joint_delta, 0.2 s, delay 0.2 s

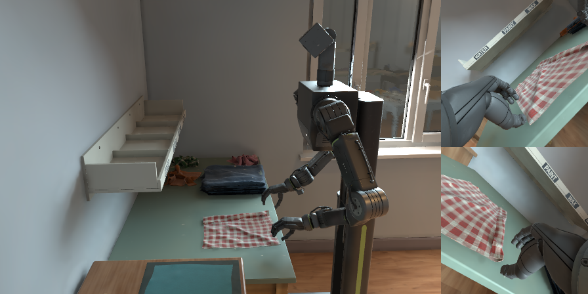R joints -42 22 -33 116 -70 -44 84, 234 -135 50, 32 -3 -95, 94 -8 33, 45, tips 13 11 105, 18 68 105, 3 68 106, -10 68 103, -23 71 92. L joints -19 43 -67 106 -86 -59 113, 233 129 45, 53 -9 -84, -83 15 -54, 30, tips 12 -18 105, 18 -60 105, 3 -61 105, -10 -61 103, -23 -63 92. Torso joints 844. Base. Camera 453 1501 867, 0 -95 -31, -100 0 -2

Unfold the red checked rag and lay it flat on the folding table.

R507605501601661508353525t500487500i500512500m500512500r500513500l500511497 L479543507576525495460501t500500500i500500500m500500500r500500500l500500500 B500500500
